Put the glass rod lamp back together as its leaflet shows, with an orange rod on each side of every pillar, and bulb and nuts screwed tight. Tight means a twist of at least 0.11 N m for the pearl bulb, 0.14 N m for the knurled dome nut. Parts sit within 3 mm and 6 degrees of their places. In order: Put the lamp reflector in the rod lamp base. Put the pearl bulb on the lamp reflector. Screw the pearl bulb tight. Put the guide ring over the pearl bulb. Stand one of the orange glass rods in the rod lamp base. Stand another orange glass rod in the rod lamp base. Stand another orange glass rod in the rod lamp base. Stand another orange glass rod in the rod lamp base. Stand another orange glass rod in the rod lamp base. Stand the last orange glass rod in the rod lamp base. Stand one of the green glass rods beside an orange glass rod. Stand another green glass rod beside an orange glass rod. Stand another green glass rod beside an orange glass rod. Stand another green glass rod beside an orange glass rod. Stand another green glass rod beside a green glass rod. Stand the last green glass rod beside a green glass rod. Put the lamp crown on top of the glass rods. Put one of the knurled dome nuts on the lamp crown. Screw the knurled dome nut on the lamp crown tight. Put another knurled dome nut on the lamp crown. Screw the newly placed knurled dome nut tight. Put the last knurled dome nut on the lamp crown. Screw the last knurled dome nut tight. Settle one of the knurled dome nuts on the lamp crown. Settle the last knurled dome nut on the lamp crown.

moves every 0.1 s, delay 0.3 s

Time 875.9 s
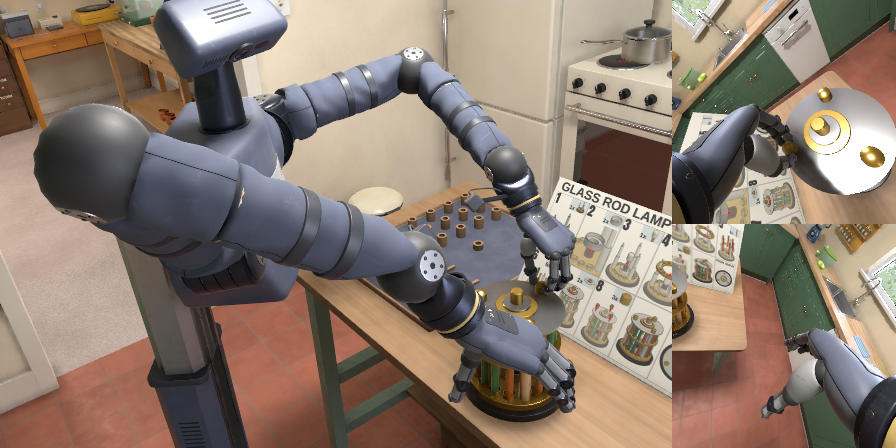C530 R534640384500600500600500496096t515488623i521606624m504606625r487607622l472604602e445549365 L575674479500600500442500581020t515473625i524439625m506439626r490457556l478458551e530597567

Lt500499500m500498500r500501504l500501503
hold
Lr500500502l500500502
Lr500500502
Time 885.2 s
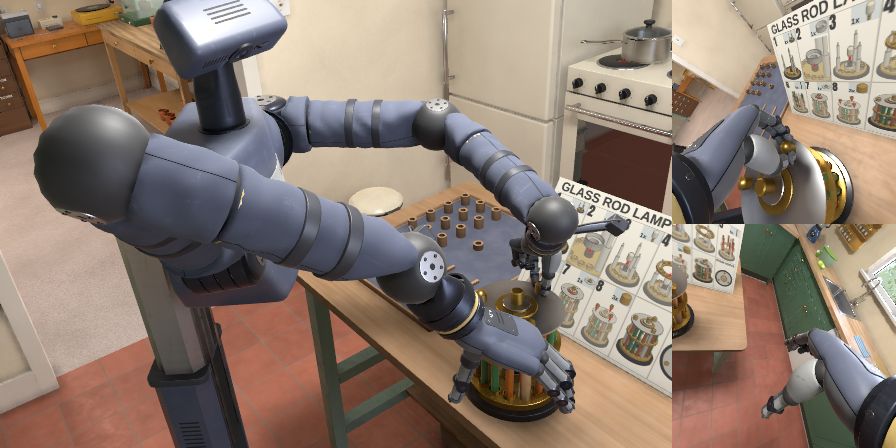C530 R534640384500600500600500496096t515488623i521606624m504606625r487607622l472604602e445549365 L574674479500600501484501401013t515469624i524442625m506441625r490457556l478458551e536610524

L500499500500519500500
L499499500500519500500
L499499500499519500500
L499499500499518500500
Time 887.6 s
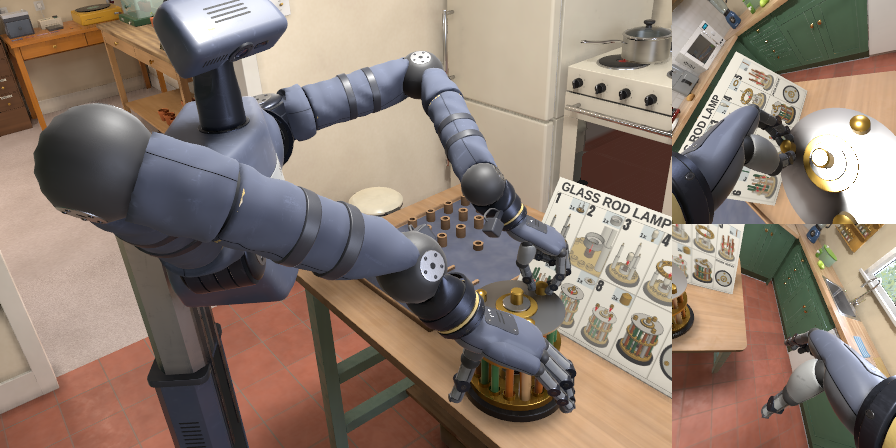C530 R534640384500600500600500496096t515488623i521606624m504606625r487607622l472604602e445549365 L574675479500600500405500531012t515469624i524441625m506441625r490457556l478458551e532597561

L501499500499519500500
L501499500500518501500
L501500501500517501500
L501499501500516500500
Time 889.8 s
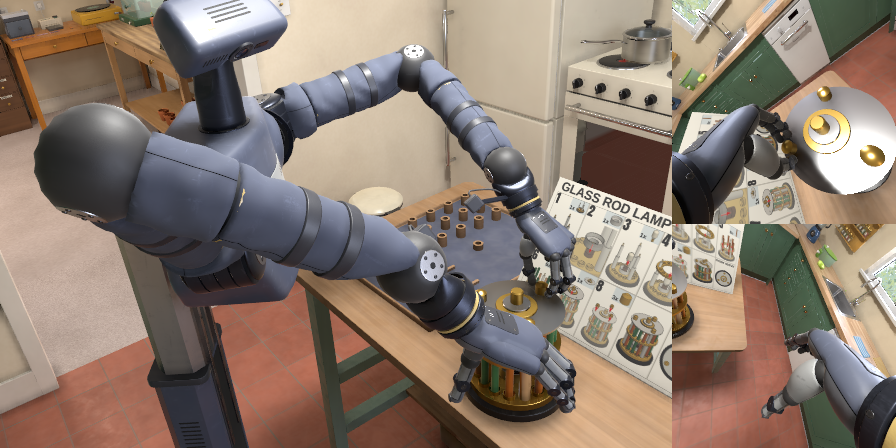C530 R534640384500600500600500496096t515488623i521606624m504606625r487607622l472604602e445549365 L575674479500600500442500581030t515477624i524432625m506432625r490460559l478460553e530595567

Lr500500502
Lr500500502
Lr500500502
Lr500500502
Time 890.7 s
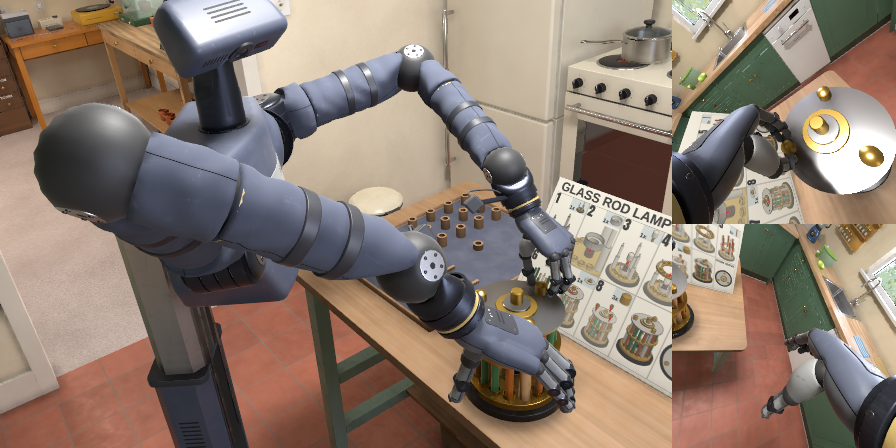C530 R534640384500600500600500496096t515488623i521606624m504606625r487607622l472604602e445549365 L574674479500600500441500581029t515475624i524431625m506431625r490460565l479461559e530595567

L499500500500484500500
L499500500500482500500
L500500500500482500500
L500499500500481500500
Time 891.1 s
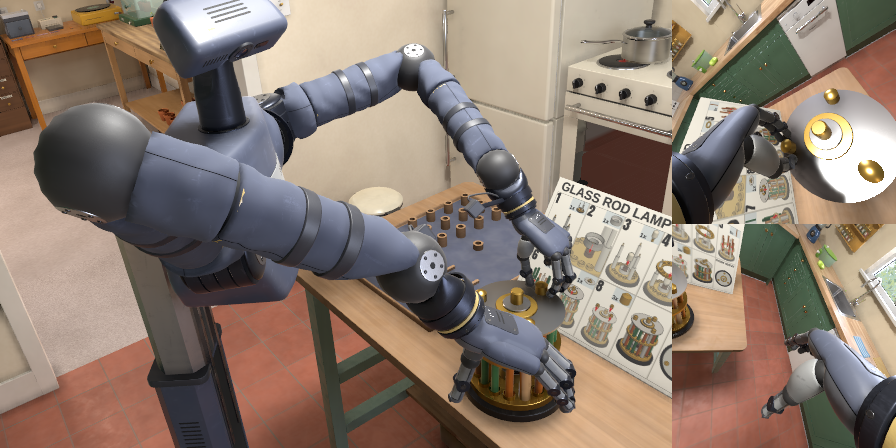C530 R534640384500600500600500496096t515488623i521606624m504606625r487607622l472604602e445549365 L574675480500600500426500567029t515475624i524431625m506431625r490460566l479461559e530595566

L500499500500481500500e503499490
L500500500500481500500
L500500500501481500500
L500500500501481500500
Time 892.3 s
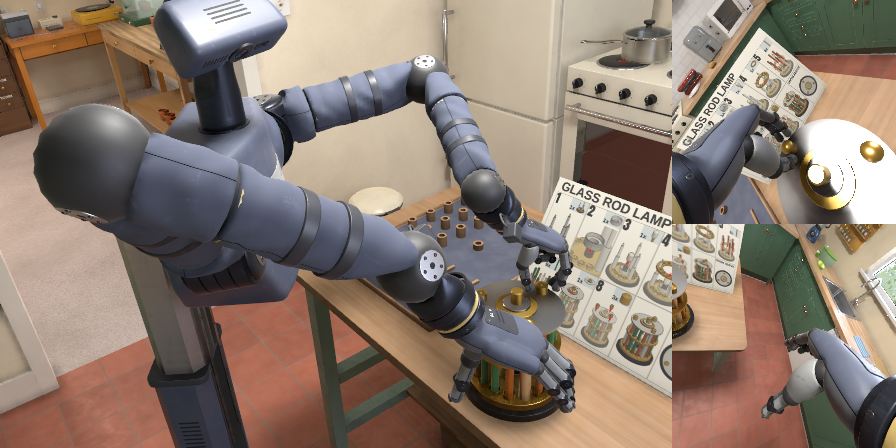C530 R534640384500600500600500496096t515488623i521606624m504606625r487607622l472604602e445549365 L575674480500600499401500487029t515475624i524431625m506431625r490460566l479461559e535598552

L500500500500482500500
L500500500500482500500
L500500500500481500500
L500500500500481501500
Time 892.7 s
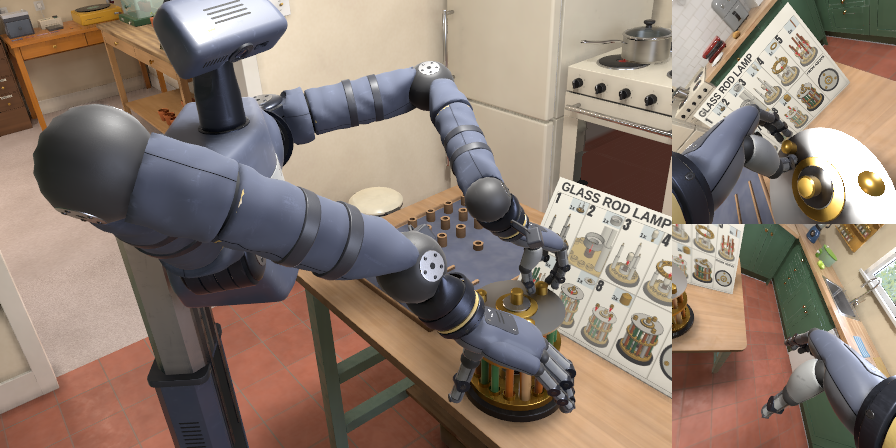C530 R534640384500600500600500496096t515488623i521606624m504606625r487607622l472604602e445549365 L574674480500600500408500460029t515475624i524431625m506431625r490460566l479461559e536599545

L499500501500481501500
L500500501501481500500
L500500500501482500500
L500500500500482500500
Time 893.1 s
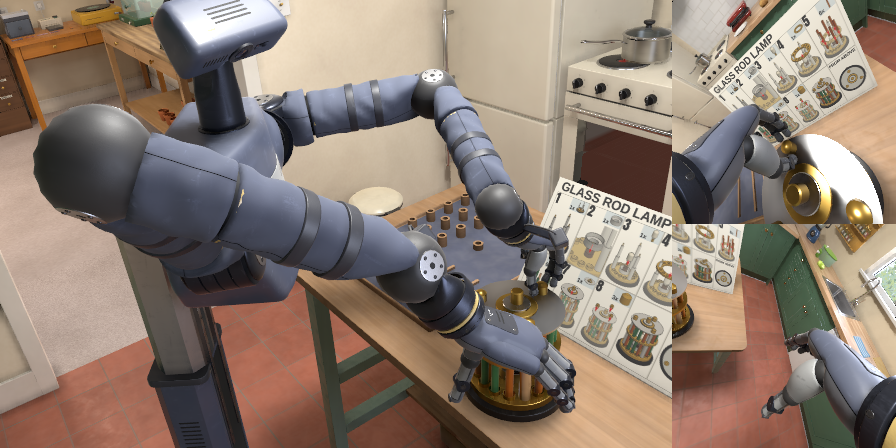C530 R534640384500600500600500496096t515488623i521606624m504606625r487607622l472604602e445549365 L574674480500600500421499438029t515475624i524431625m506431625r490460566l479461559e536601540

L500501500500481500500
L500501500500481500500
L500500500500482500500
L500499500500482500500
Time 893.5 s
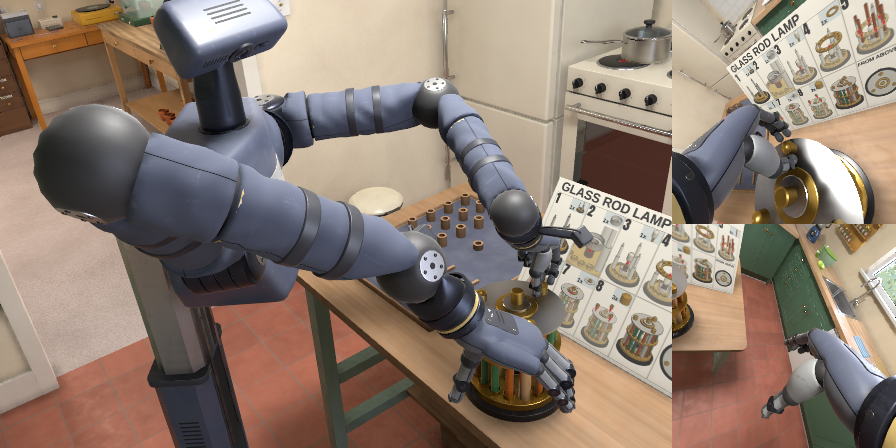C530 R534640384500600500600500496096t515488623i521606624m504606625r487607622l472604602e445549365 L574674480500600500445500416029t515475624i524431625m506431625r490460566l479461559e537604532

L500499500500481500500
L500500500500481500500e498514489
L499500500500481500500
L499500500500481500500
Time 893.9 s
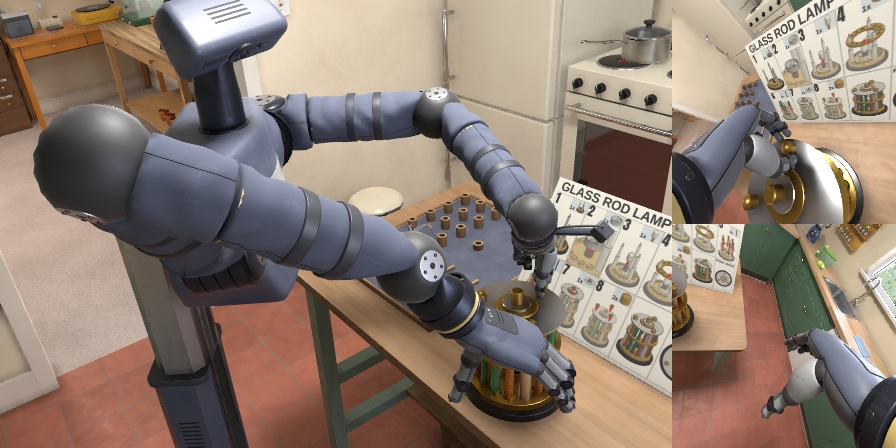C530 R534640384500600500600500496096t515488623i521606624m504606625r487607622l472604602e445549365 L574674480500600500471500404029t515475624i524431625m506431625r490460566l479461559e536607526

L500500500500482500500
L500500500501482500500
L500500500501481500500
L500500500500481500500e497501488
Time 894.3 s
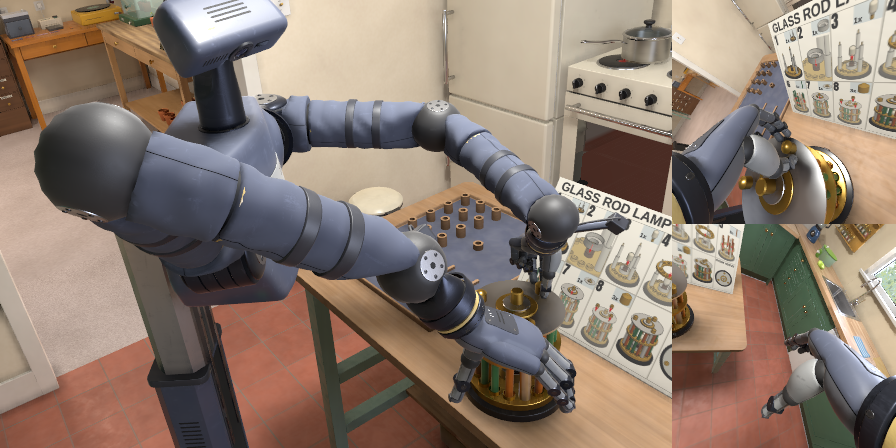C530 R534640384500600500600500496096t515488623i521606624m504606625r487607622l472604602e446548365 L574674480500600500499500400029t515475624i524431625m506431625r490460566l479461559e535611522

L500500501500481500500e498497489
Re500500500 L500499501500482499500e497496489
L500499500500482500500
L500500500499481500500e496497488
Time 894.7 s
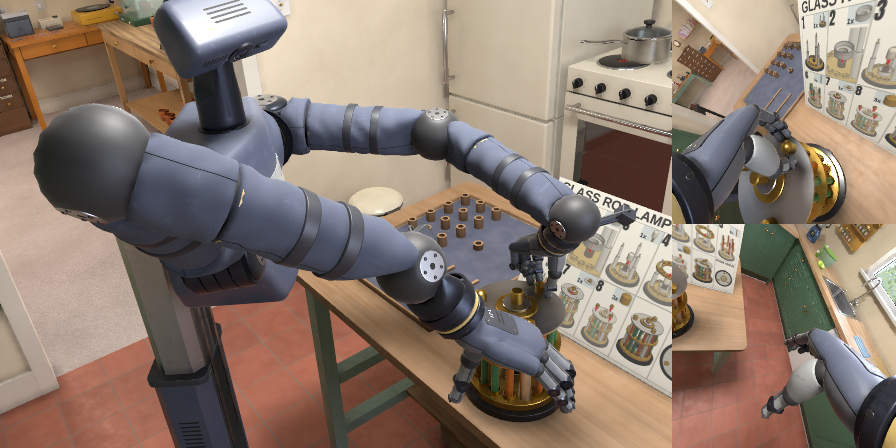C530 R534641384500600500600500496096t515488623i521606624m504606625r487607622l472604602e444550365 L574675480500600500528500404029t515475624i524431625m506431625r490460566l479461559e534612516

Re500501499 L500502500500482500500
L500499500500484500500e497497491
L499500500500487500500
L500498500500490499500
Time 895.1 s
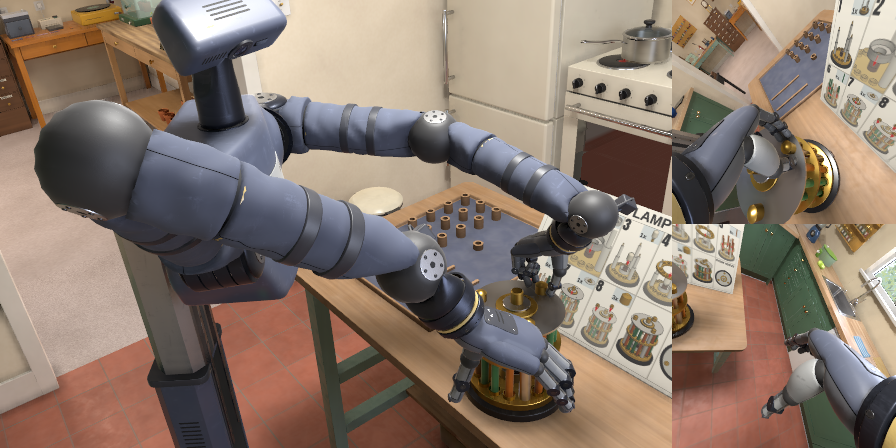C530 R534640384500600500600500496096t515488623i521606624m504606625r487607622l472604602e446548364 L574674480500600500553500415029t515475624i524431625m506431625r490460566l479461559e532612511

L499500501500493500500
L500500501500496500500
L500501500500498500500
hold
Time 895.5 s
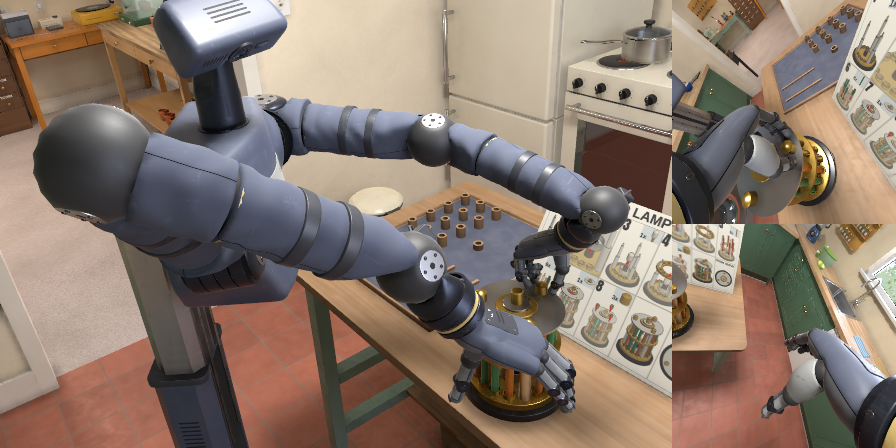C530 R534640384500600500600500496096t515488623i521606624m504606625r487607622l472604602e445549365 L574674480500600500566500425029t515475624i524431625m506431625r490460566l479461559e532612509

L500500500
hold
Lt500495500i500504500m501505500
hold
Li500505500m500505500
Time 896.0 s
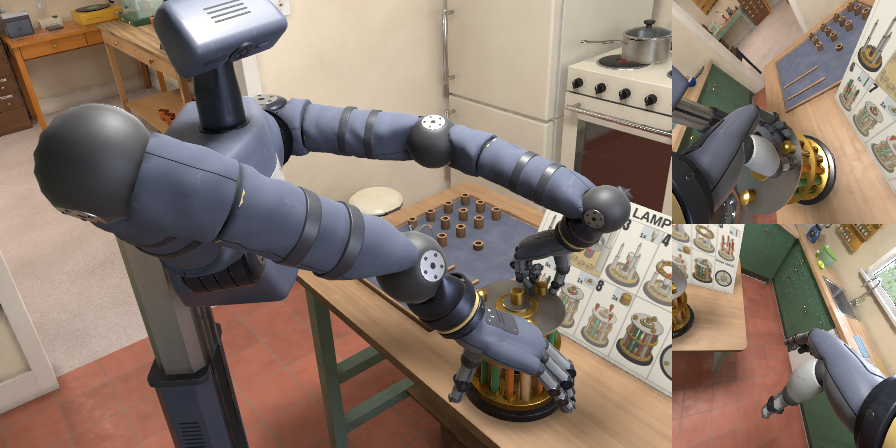C530 R534640384500600500600500496096t515488623i521606624m504606625r487607622l472604602e445549365 L574674480500600500568500426029t515475624i524431625m506431625r490460566l479461559e532612508

Lt500501500i500505500m500505500
Lt500501500i500505500m500505500
Li500505500m500505500
Li500505500m500501500
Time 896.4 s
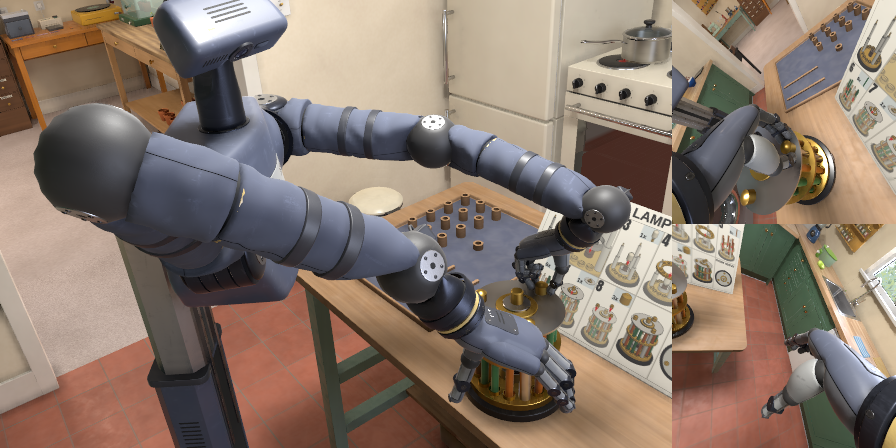C530 R534640384500600500600500496096t515488623i521606624m504606625r487607622l472604602e445549365 L574674480500600500568500426020t515471624i524436625m506436625r490460566l479461559e532612508

Li500505500
Lt500495499i500502499m500503499
Lt501489498i499504498m500506498r500500498l500500498
Lt501484496i498506497m499508497r500500497
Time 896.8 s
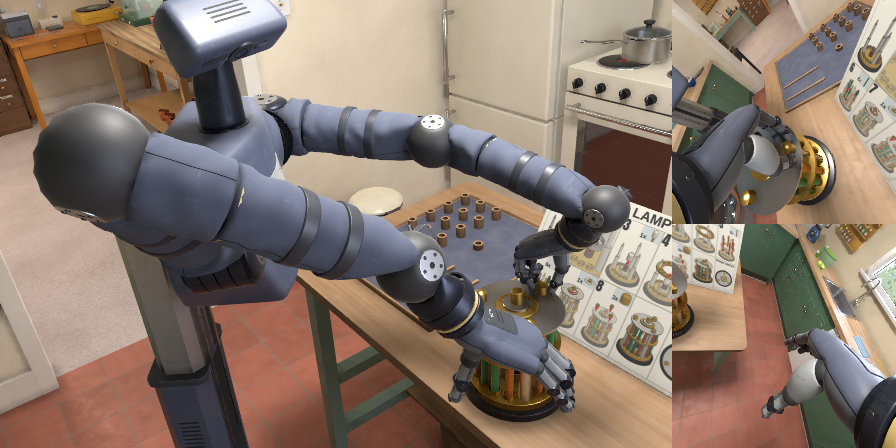C530 R534640384500600500600500496096t515488623i521606624m504606625r487607622l472604602e445549365 L574674480500600500567500426018t515473625i524441626m506440626r490460566l479461559e532612509

Lt501488497i499506498m499507497l501500497
Lr500500497
L499500500500502500500r500500497l501499497
L499500500500504500500
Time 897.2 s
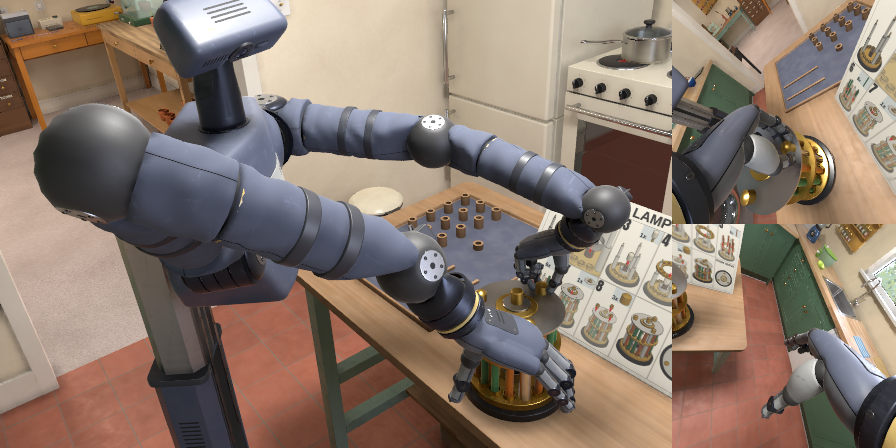C530 R534640384500600500600500496096t515488623i521606624m504606625r487607622l472604602e445549365 L574674480500600500568500426014t515470624i524441625m506441626r490460563l479461557e532612508

L499499500500507500500r500500497l500500498
L500499500500510500500l500500498
L500499501500513500500r500499497l500500498
L499499501500516500500
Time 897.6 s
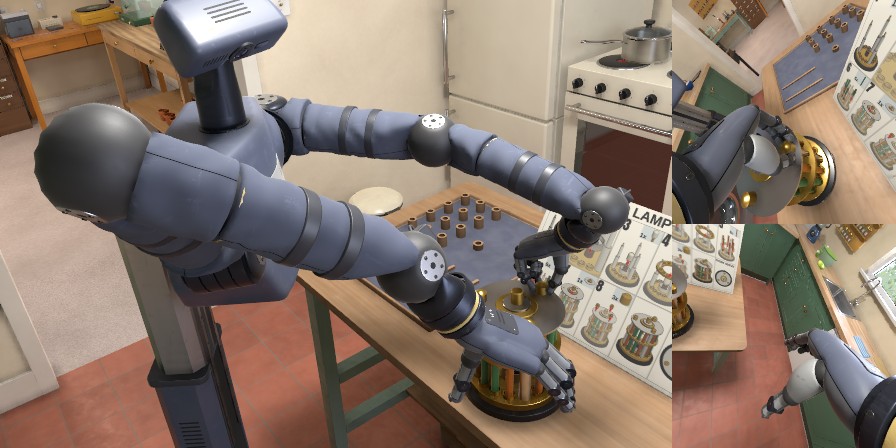C530 R534640384500600500600500496096t515488623i521606624m504606625r487607622l472604602e445549365 L574674480500600500563500422014t516470624i524442625m506441625r490460560l479460555e532611510

L499499500500517500500e503501511
Re500500500 L500499500500518501500t498489497r499499499l500499499
L500499500500519500500r499499499
L500499500500519500500l500499499
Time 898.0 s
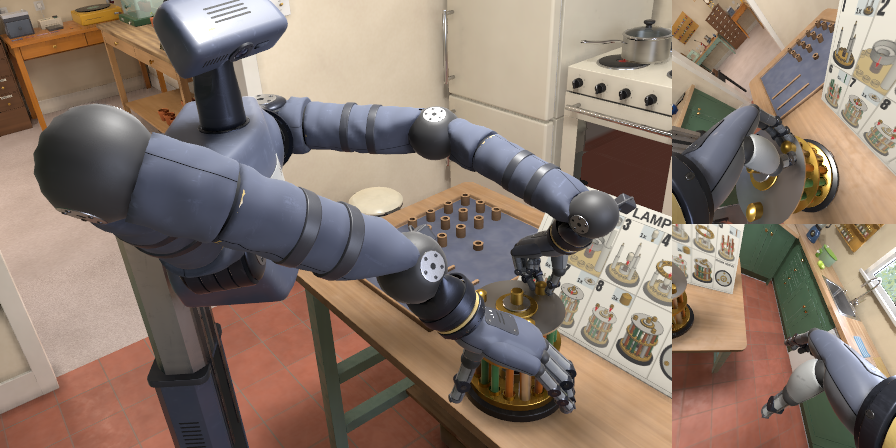C530 R534640384500600500600500496096t515488623i521606624m504606625r487607622l472604602e446548365 L574674480500600500544500410013t517470624i524442625m506442625r491459558l479460553e533610513

L500499500500519500500r500499499l500499499e503499513
L499499500500519500500t498489497i499504499e503504514
L499499500500518500500
L499499501500518500500i498505498r500499499
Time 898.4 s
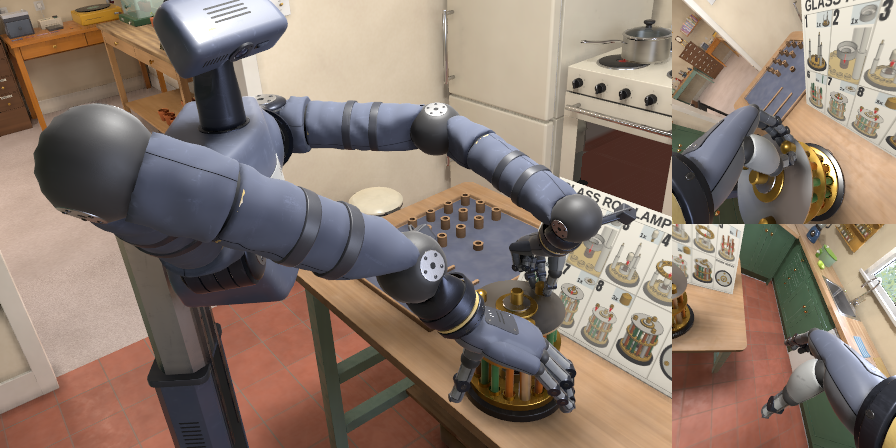C530 R534640384500600500600500496096t515488623i521606624m504606625r487607622l472604602e445549365 L574674480500600500516500401013t516470624i524442625m506442625r490458557l478459552e535610518

L498498501500519500500t498487496i498506498m500507497e503498514
L499498500500519500500t497488496i499505498m500506497
L499499500500519500500t497487496i499506498
L499499501499519500500t498486495i499507497m500507496e502483510
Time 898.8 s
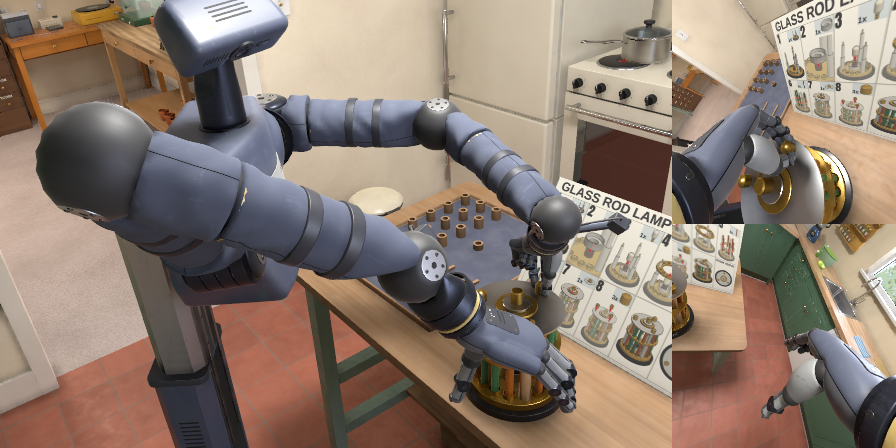C530 R534641384500600500600500496096t515488623i521606624m504606625r487607622l472604602e446548365 L574674480500600500488500401013t516470624i524442625m506442625r490457556l478458551e536610523

L499498501499519500500t498487496i499506498m500507497
L499499501500519500500t498485496
L499498501500518500500t498485495i498506498m500508497
L499498501500518500500
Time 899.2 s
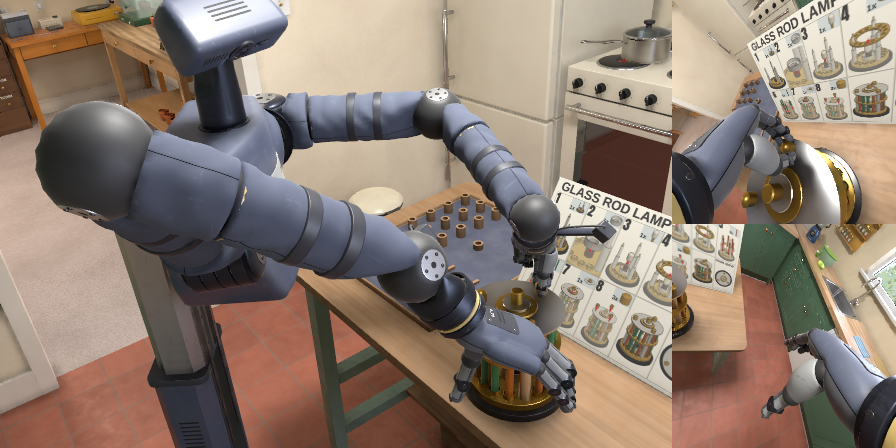C530 R534640384500600500600500496096t515488623i521606624m504606625r487607622l472604602e446548365 L574674480500600500463500407013t516470624i524442625m506441625r490457556l478458551e536606527

L500499501500519500500i498507497
L499499501500519500500e501498516
Re498502501 L499499501500519500500
L499499501500518500500
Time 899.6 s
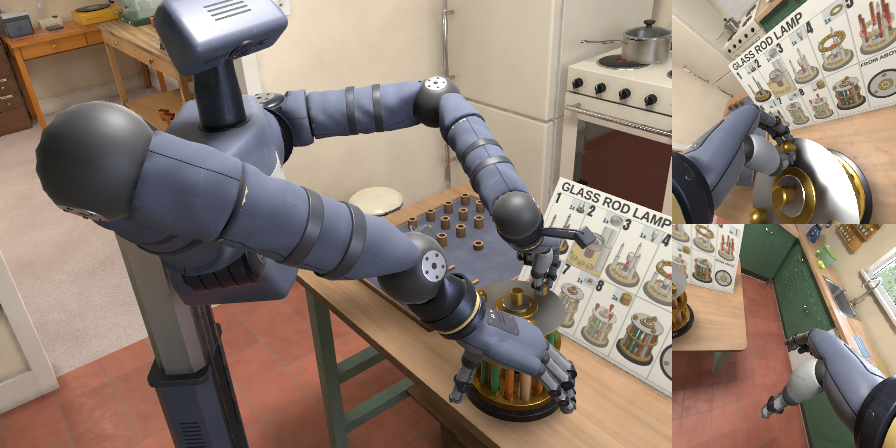C530 R534641384500600500600500496096t515488623i521606624m504606625r487607622l472604602e446548365 L574675479500600500436500423013t515470624i523442625m506441625r490457556l478458551e537602533

L499498501499518500500
L500499501499519500500
L500499501500519500500
L500498501500519500500
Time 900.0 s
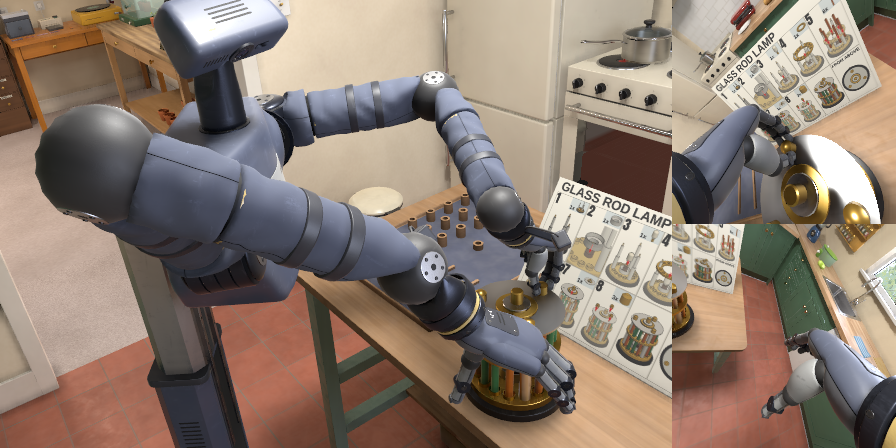C530 R534641384500600500600500496096t515488623i521606624m504606625r487607622l472604602e445549365 L574675479500600500417500444013t515469624i524441625m506441625r490457556l478458551e536601540

L500498501500519500500
L500498501500519500500
L500498501499518500500
L500499501499518500500
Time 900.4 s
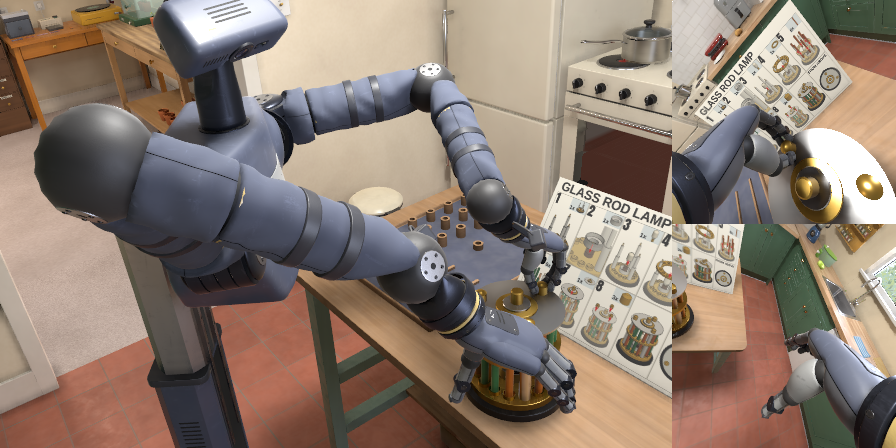C530 R534641384500600500600500496096t515488623i521606624m504606625r487607622l472604602e445549365 L574675479500600501404500471013t515469624i524442625m506441625r490457556l478458551e536599547

L500499501500519500500t497485495i499506498m500508496
L500499501500519500500
L501499502499519500500
L501499502499519501500
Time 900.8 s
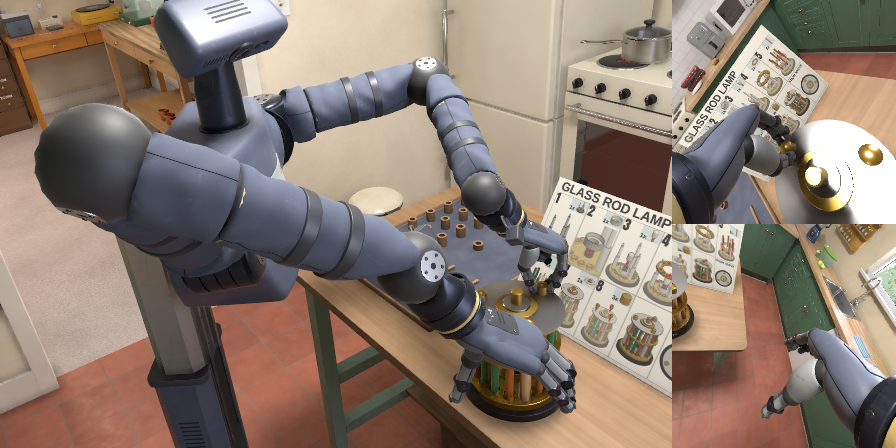C530 R534640384500600500600500496096t515488623i521606624m504606625r487607622l472604602e445549365 L574675479500600501400500499013t515469624i524442625m506441625r490457556l478458551e534598554

L501499502500518501500
L501499502500518500500
L501499502500519500500
L500498502499519500500
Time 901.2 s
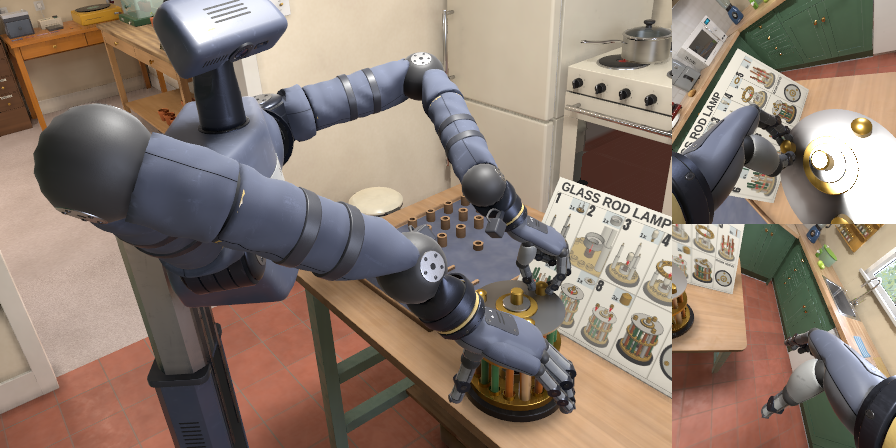C530 R534640384500600500600500496096t515488623i521606624m504606625r487607622l472604602e445549365 L574675479500600500403500524013t514469624i524442625m506441625r490457556l478458551e533598559

L500498501499518500500
L500498501500518500500
L500498501500518500500m499510495
L500499501500518501500
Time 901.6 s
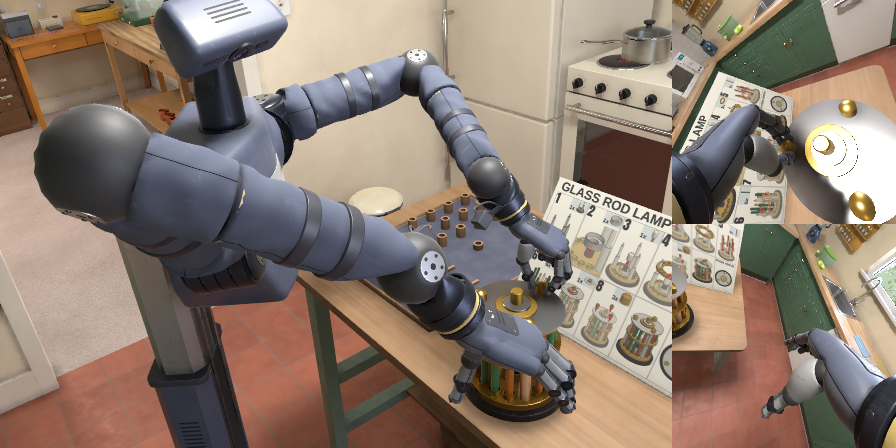C530 R534641384500600500600500496096t515488623i521606624m504606625r487607622l472604602e445549365 L574675479500600500415500553013t514469624i524441625m506440625r490457556l478458551e531597565

L501499501500516501500t500486496e499493501
L502498501499513500500
L502498501499510500500
L501498501500507500500
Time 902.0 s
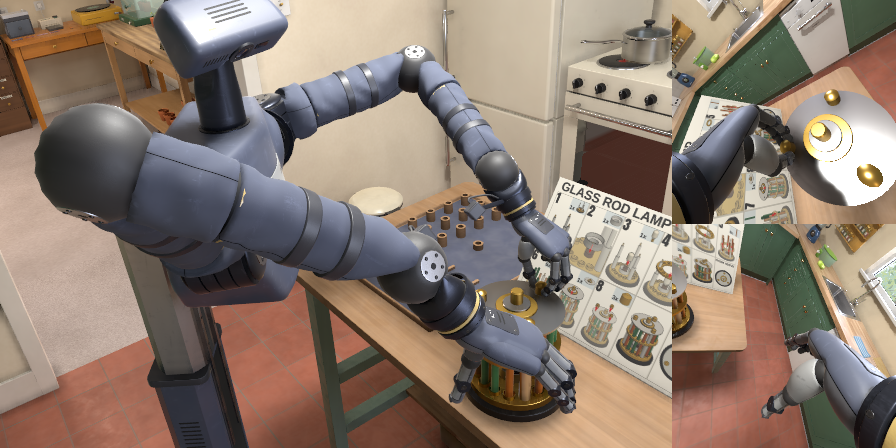C530 R534640384500600500600500496096t515488623i521606624m504606625r487607622l472604602e446548365 L574675479500600501433499574013t513469624i524442625m506440625r490457556l478458551e530595566

L501499501500504500500
hold
hold
L501498500500500500500t500489497i499505499m500507497
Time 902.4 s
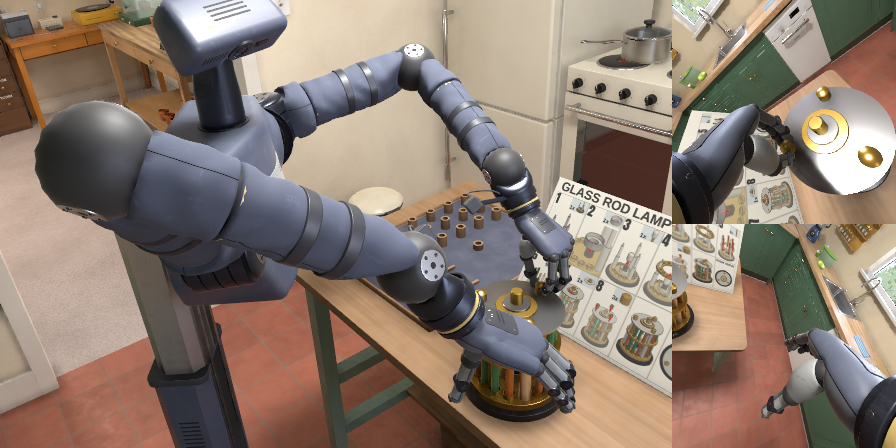C530 R534641384500600500600500496096t515488623i521606624m504606625r487607622l472604602e446548365 L574675479500600500442500581013t514469624i524442625m506441625r490457556l478458551e530595566

Lt500496499i500502500m500503499
Lt500501500i500499500m500499500
Lt500502500i500498500m500498500
Lt499503500i500496500m500496500
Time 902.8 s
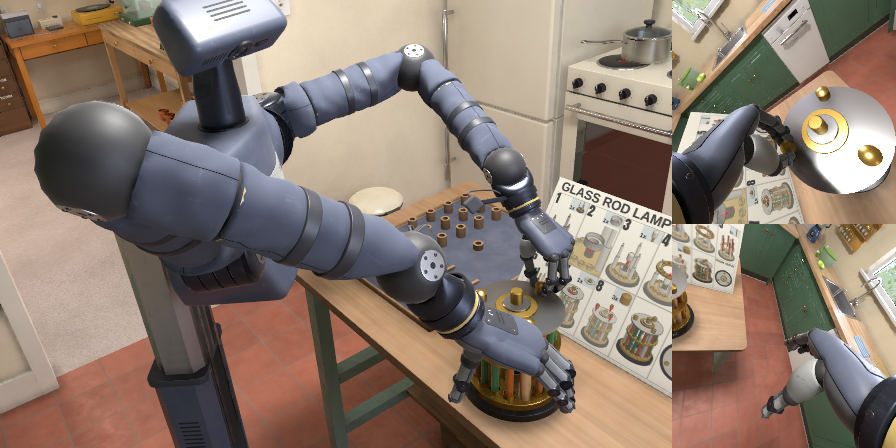C530 R534640384500600500600500496096t515488623i521606624m504606625r487607622l472604602e446548365 L574675479500600500442500582013t514469624i524441625m506441625r490457556l478458551e530595566

Lt499503500i500496500m500496500
Lt500505500i500493500m500493500r500502504l500502504
Lt501504500l500501503
Lt501501500r500502507l501502506
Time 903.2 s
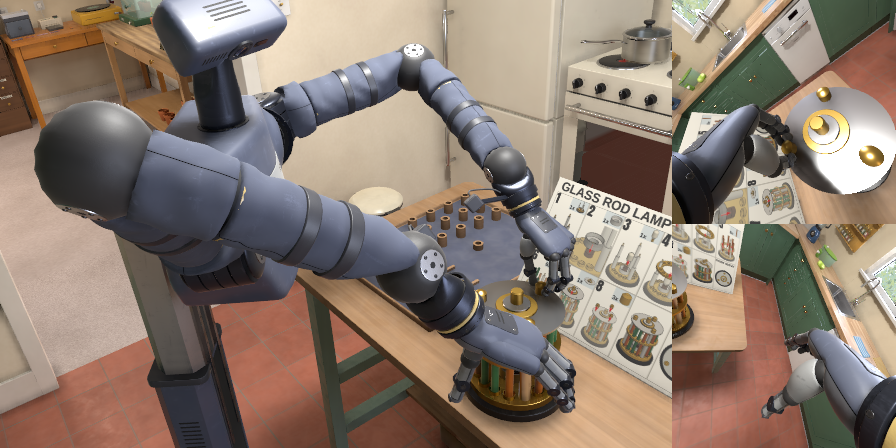C530 R534640384500600500600500496096t515488623i521606624m504606625r487607622l472604602e446548365 L575674479500600500442500582020t514473624i524438625m506437625r490457556l478458551e530595566

Li499498500r500501505
Lr500500504l500500503
Lm501499500r500500502l500500502
Lr500500502l500500502
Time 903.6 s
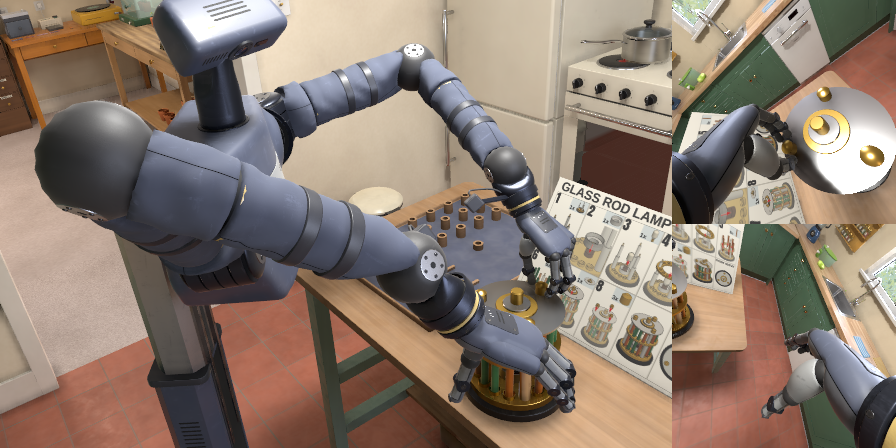C530 R534640384500600500600500496096t515488623i521606624m504606625r487607622l472604602e446548365 L575674479500600500442500581029t515476624i524432625m506432625r490460562l479461557e530595566

Lr500500502
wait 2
L500500501500498500500
L500500500500495500500
L500500500500491500500
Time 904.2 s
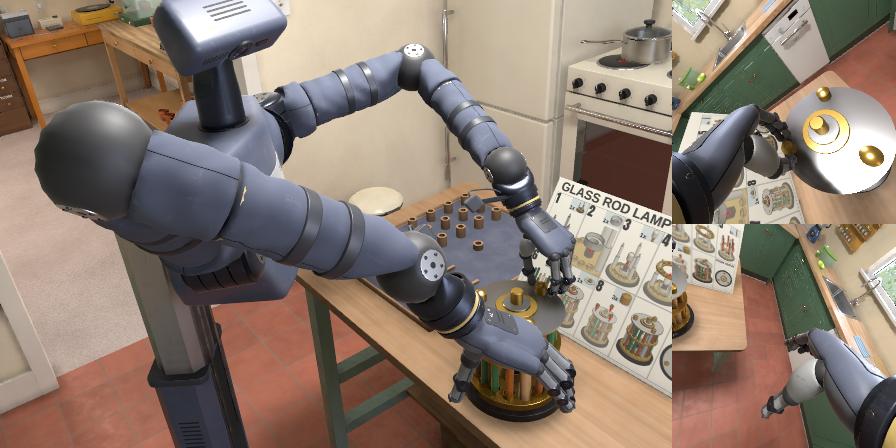C530 R534640384500600500600500496096t515488623i521606624m504606625r487607622l472604602e446548365 L574674479500600500442500581029t515475624i523432625m507431625r490459566l479461559e530595566

L499500500500489500500
L499500500500486500500
L500500500500484500500
L500500500500483500500e502500494
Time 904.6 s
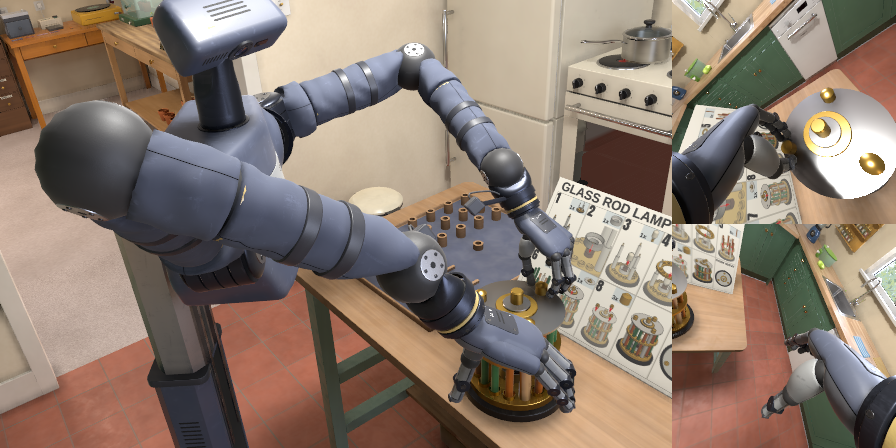C530 R534640384500600500600500496096t515488623i521606624m504606625r487607622l472604602e446548365 L574674479500600500434500575029t515475624i523432625m507431625r490459566l479461559e530594566

L500500499500482500500
L500499499500482500500
L500499500500481500500
L500500501500481500500
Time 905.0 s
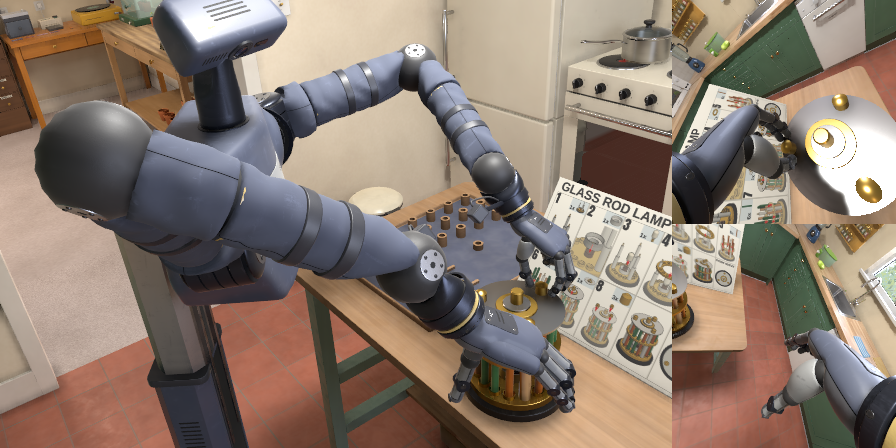C530 R534640384500600500600500496096t515488623i521606624m504606625r487607622l472604602e446548365 L574674479500600500416500555029t515475624i523432625m507431625r490459566l479461559e531595564

L500500500500482500500
L500500500501482500500
L500500500501482500500
L500500499500482500500
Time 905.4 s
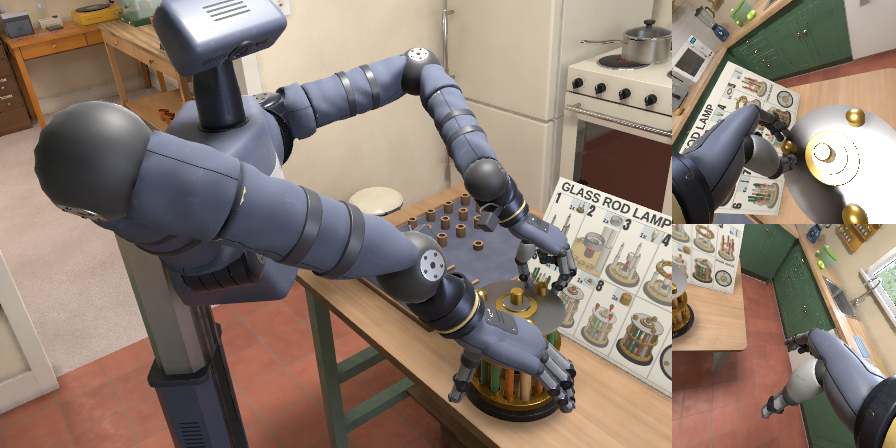C530 R534640384500600500600500496096t515488623i521606624m504606625r487607622l472604602e446548365 L574674479500600499404500529029t515475624i523432625m507431625r490459566l479461559e533596560

L500500500500482500500
L500500500500482500500
L500500500501482500500
L499500501501482500500
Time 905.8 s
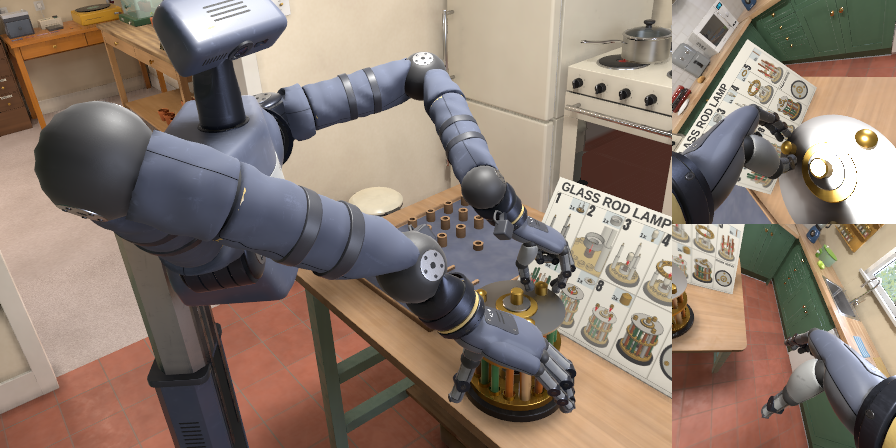C530 R534640384500600500600500496096t515488623i521606624m504606625r487607622l472604602e446548365 L575674479500600500400500502029t515475624i523432625m507431625r490459566l479461559e534597554

L499500500500484500500
L500501500500486500500
L500501501500489500500
L500500501500492500500
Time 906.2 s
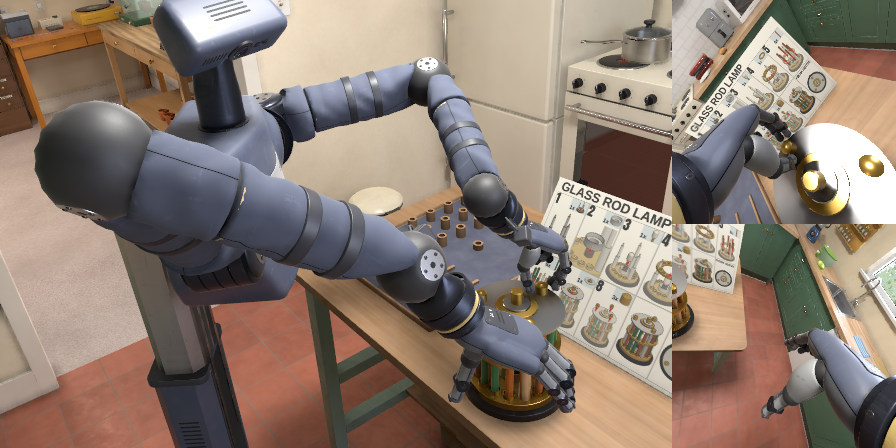C530 R534640384500600500600500496096t515488623i521606624m504606625r487607622l472604602e446548365 L574674479500600500403500475029t515475624i523432625m507431625r490459566l479461559e535598548

L500500501500494500500
hold
hold
Lt500496500i500504500m500504500
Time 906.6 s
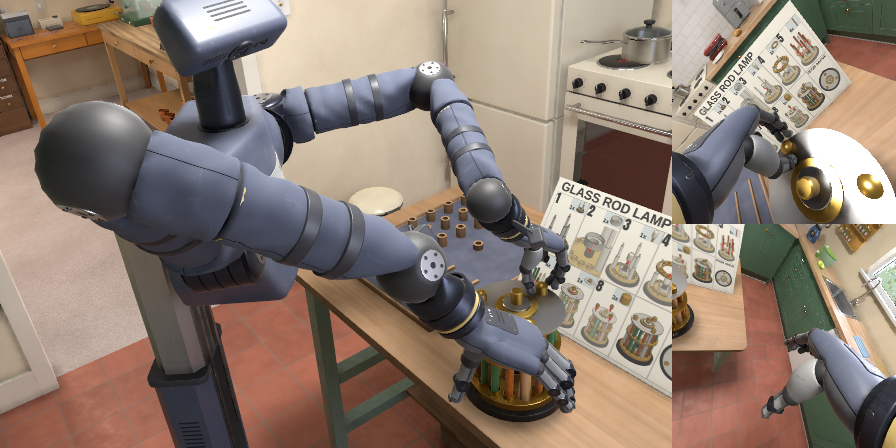C530 R534640384500600500600500496096t515488623i521606624m504606625r487607622l472604602e446548365 L574674480500600500407500463029t515475624i523432625m507431625r490459566l479461559e536599545

Lm500505500
Lt500496500i500505500
Lt500496500i500505500m500505500
Lt500501500i500505500m500505500
